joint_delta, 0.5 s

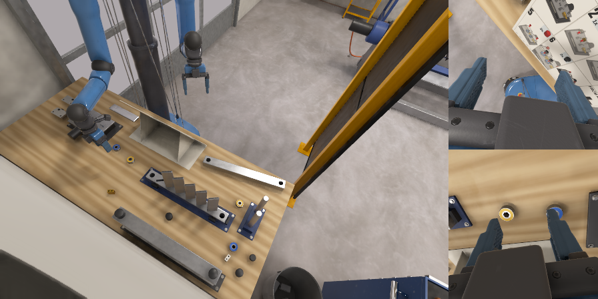R joints 27 6 95 7 -97 33, 455 -378 951, 11 7 -99, -85 -51 -13, 62. L joints -15 2 133 0 -112 -2, 452 115 1134, 36 -10 -93, -29 -96 -1, 94. Torso joints 843. Base. Camera 1207 -193 1884, -45 31 -84, 45 89 9

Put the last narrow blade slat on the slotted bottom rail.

R624459539549409577500 L500500500499500500500 B500500500
